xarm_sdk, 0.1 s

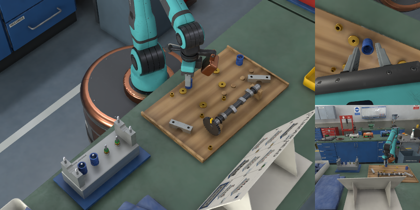R 379 -274 53, 0 0 -100, -26 97 0, 38. Camera 888 -1549 1533, -29 57 -77, 90 43 -2
arm.set_servo_cartesian([378.8, -273.8, 53.0, 179.8, 0.0, -165.1])
arm.set_gripper_position(294)

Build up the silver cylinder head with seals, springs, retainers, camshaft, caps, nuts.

arm.set_servo_cartesian([377.8, -274.4, 49.3, 179.9, 0.0, -165.1])
